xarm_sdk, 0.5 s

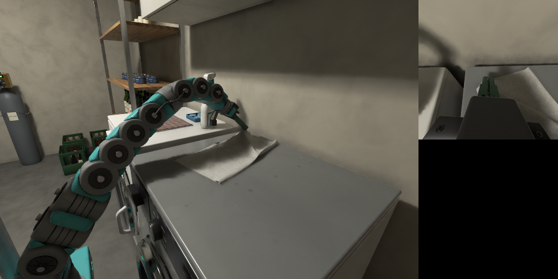R 832 54 897, 75 -10 -66, -14 -99 0, 2. Camera 233 -537 1155, 53 77 -37, 83 -56 2
arm.set_servo_cartesian([832.5, 54.3, 897.3, 179.7, -49.0, -7.6])
arm.set_gripper_position(19)

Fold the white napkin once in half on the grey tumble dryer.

arm.set_servo_cartesian([832.4, 55.5, 903.6, 180.0, -50.4, -9.5])
arm.set_gripper_position(0)
